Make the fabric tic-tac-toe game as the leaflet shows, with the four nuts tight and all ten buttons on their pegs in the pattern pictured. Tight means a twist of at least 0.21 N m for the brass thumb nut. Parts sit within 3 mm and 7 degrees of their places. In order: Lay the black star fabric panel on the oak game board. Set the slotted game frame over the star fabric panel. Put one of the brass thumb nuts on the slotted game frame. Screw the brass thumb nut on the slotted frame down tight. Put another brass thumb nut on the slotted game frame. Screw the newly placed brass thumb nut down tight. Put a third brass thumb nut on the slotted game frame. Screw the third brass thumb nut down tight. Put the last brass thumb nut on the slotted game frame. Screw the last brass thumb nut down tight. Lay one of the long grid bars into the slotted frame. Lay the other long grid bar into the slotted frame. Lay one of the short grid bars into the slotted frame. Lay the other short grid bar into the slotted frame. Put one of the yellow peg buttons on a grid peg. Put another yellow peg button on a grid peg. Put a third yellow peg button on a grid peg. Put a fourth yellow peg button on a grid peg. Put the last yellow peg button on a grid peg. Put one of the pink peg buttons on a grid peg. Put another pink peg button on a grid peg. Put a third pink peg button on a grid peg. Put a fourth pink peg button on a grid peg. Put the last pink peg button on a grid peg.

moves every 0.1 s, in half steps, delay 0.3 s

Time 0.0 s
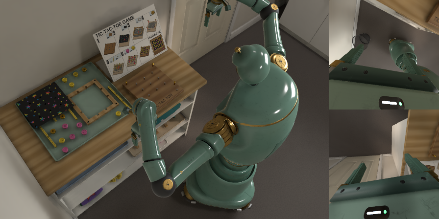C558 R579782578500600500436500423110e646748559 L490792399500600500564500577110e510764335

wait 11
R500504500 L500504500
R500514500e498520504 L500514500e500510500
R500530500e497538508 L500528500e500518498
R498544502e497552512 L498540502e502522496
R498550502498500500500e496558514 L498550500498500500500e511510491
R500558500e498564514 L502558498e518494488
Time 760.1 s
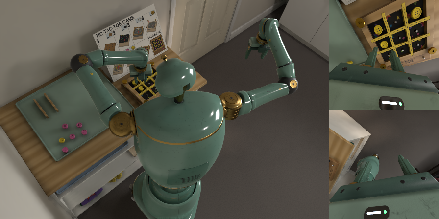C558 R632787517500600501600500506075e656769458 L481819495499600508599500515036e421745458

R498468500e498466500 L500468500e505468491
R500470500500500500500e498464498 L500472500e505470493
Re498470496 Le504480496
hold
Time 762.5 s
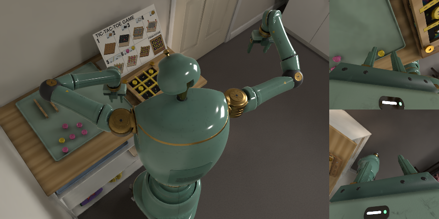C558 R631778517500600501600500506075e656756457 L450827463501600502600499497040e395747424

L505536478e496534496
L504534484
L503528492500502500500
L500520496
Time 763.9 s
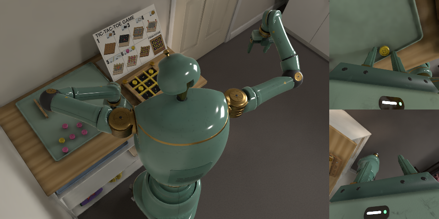C558 R632778517500600501600500506075e656756457 L450842454500600500600500492040e393759420

L500502504500500500494
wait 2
L500500500500500500494
hold
L500500498500500500494
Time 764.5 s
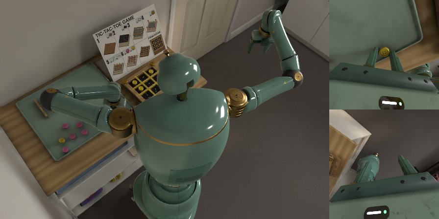C558 R632778517500600501600500506075e656756457 L450843454500600500600500492034e393759420

L500498498
hold
hold
L500500500500500500494
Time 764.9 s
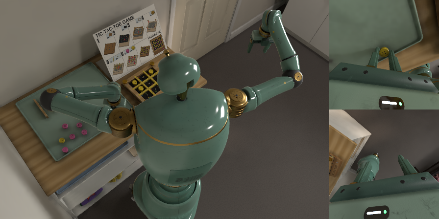C558 R632778517500600501600500506075e656756457 L450843454500600500600500492026e393759420

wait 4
L500492498
L500484498
L500476498
L502470498
L502460500
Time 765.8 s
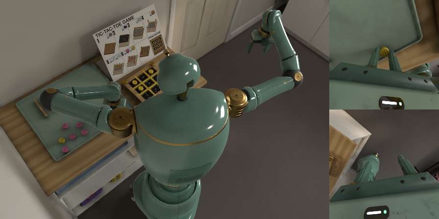C558 R631778517500600501600500506075e656756457 L450842454500600500600500492026e393758420

L505454505500498500500
L516456520500494500500
L530464538500492500500
L546476558500488500500
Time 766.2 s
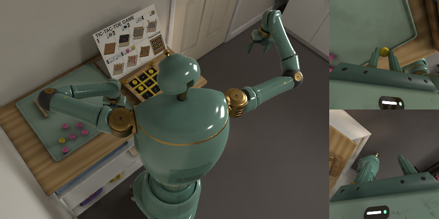C558 R631778517500600501600500506075e656756457 L451834454500600500600500492026e393756419

L556486571500486500500
L560494573500486498500
L564496572500486498500
L571496567500486498500
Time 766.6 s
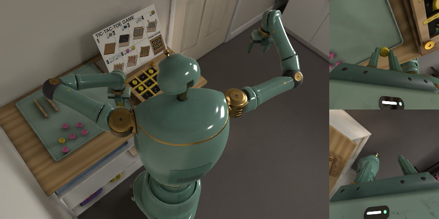C558 R631778517500600501600500506075e656756457 L458828463500600500600500500026e397750428

L577496563502486498500
L584496560502490498500
L586498554502494500500
L585498546502496500500
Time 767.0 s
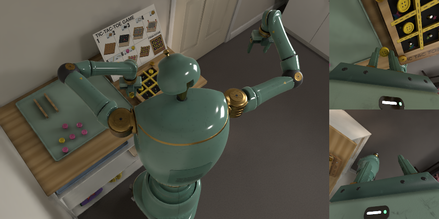C558 R631778517500600501600500506075e655756457 L472827478501600499600500510026e409747446

L580498542
L569498532500498498500
L556500525500498498500
L538504517502498498500
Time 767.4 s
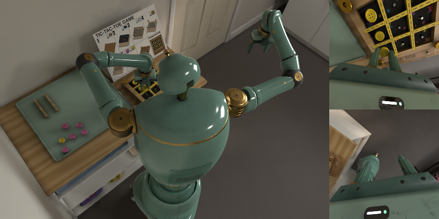C558 R632778517500600501600500506075e655756457 L490827490500600499599500515026e426746460

L525508511
L513512506
L506514503
L502516500
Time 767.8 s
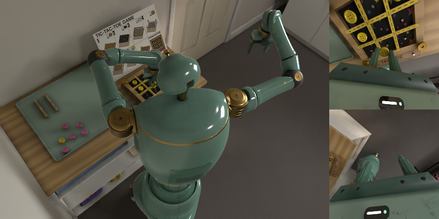C558 R632778517500600501600500506075e656756457 L500827495501600499599499516026e437747467

L500516498
L498514498
L498512500
hold
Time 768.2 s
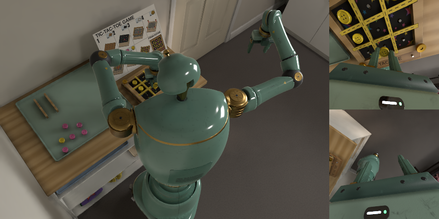C558 R632778517500600501600500506075e656756457 L502830495501600500599499516026e439750468

hold
hold
hold
hold
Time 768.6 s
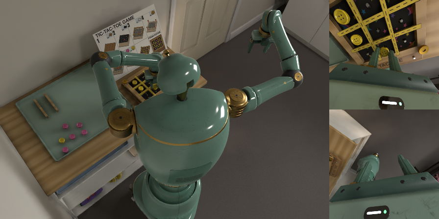C558 R632778517500600501600500506075e656756457 L501833495501600500599499516026e439751468

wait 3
L502500500
L504502502
hold
L502502500
hold
L500504498
L500504498
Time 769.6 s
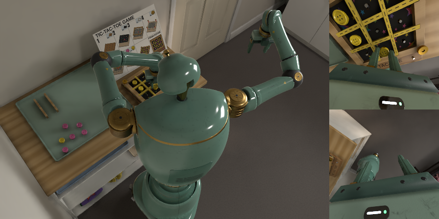C558 R632778517500600501600500506075e656756457 L502833496501600500599499516026e440752468

L500504498
L500504500
L500504500
L500504500
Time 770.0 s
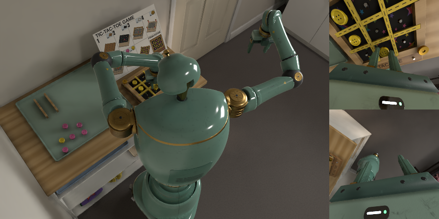C558 R632778517500600501600500506075e656756457 L502834496501600500599499516026e440752468

hold
L498502500
L498502500
L498504500
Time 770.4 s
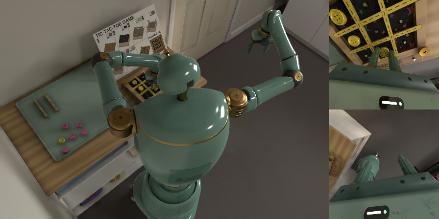C558 R632778517500600501600500506075e656756457 L502835496501600500599499516026e440753468

L500504500
hold
L500502500
L500504500
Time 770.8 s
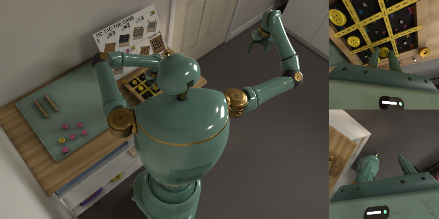C558 R632778517500600501600500506075e656756457 L502835496501600500599499516026e440753468

hold
L498502500
L498502500
L500504500
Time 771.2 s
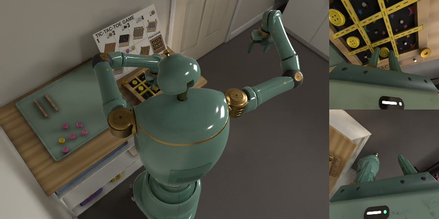C558 R632778517500600501600500506075e656756457 L502836496501600500599499516026e440754469

L500504500
L500500500
hold
hold
hold
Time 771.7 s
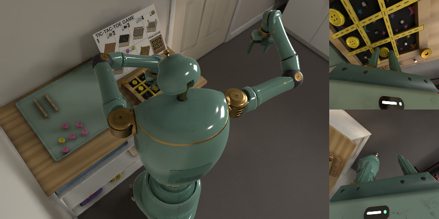C558 R632778517500600501600500506075e656756457 L502837496501600500599499516026e440754469

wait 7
L500500500500500500514
L500500500500500500511
hold
hold
hold
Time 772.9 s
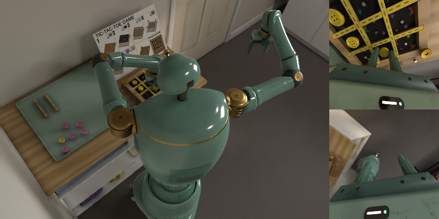C558 R632778517500600501600500506075e656756457 L502837496501600500599499516041e440754469

hold
hold
hold
L498490498
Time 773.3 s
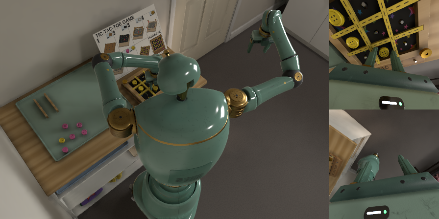C558 R632778517500600501600500506075e656756457 L502837496501600500599499516037e440754469

L498480498
L498470500
L498468500500502500500
L483470494500504500500
L463474488500504500500
L440484483500504500500
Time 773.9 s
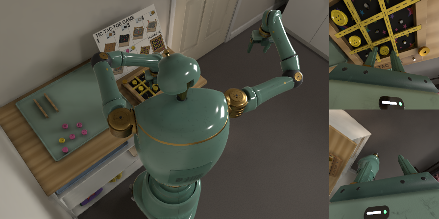C558 R632778517500600501600500506075e656756457 L502833496501600500599499516037e440752468

L422494477500504500500
L411500471500506500500
L407500469500506500504
L403500469500506502500
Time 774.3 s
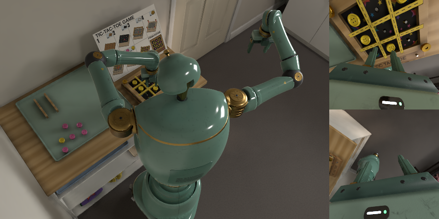C558 R632778517500600501600500506075e656756457 L494828494501600500599499513037e432748465

L403500470498506502500
L407498471
L407498471500504502500
L405500471500506502500
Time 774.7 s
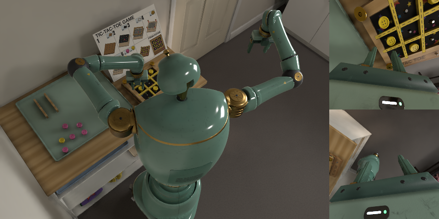C558 R632778517500600501600500506075e656756457 L475828488501600501600499509041e416748453

L403502469498506500503
L405500467498506500500
L406498463500506502500
L406498457500506502496
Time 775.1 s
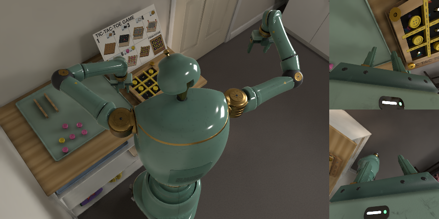C558 R632778517500600501600500506075e656756457 L455828482501600500600499505041e402750437

L409498451500504502500
L412498447500506502500
L416498444500506502500
L421500438500506502500
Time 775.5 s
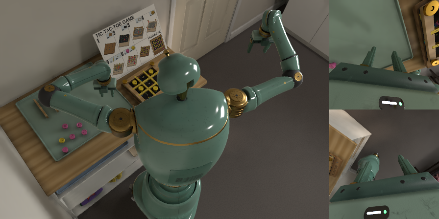C558 R632778517500600501600500506075e656756457 L435828474501600500600499500042e393753418

L423504435500506502500
L428506427500506502500
L433506422498506502500
L439508420498506502500
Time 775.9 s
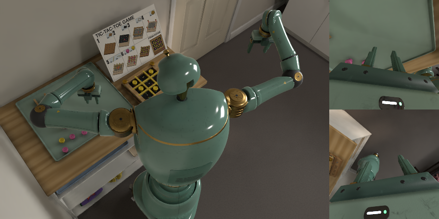C558 R631778517500600501600500506075e656756457 L418828462501600500600499496040e389757396

L445508423500506500500e527528408
L445506419500506500500e533530409
L445504417500506502500e538528414
L445504417500504502500e541524422
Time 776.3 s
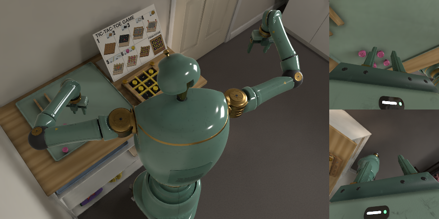C558 R631778517500600501600500506075e656756457 L404829446501600500600499492040e392762375

L447504419500504502500e544522433
L454506428498506500500e539518446
L465508439e531514459
L477518457498502502500
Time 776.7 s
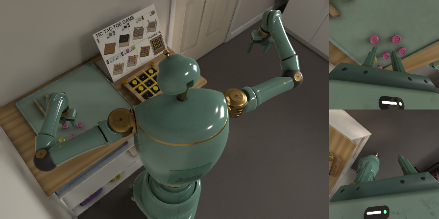C558 R631778517500600501600500506075e655756457 L392830428501600501599500487040e400768356

L489528473500502502500
L497534488
L501534494
L502528498e502512502
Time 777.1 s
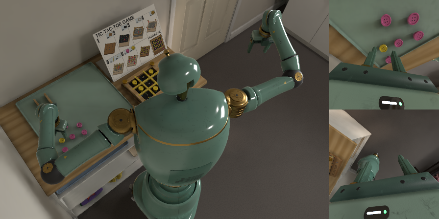C558 R632778517500600501600500506075e656755457 L385833415501600500599499484040e407772347

L502520500e502512502
L500516500e500508502
L500512500e500504502
L500506500
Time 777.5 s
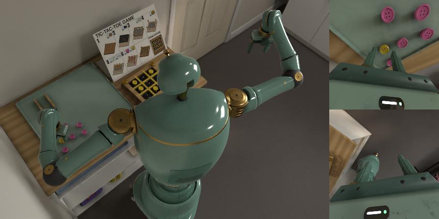C558 R631778517500600501600500506075e656755457 L385840414500600500599500484040e408774346

L500502500
hold
hold
hold
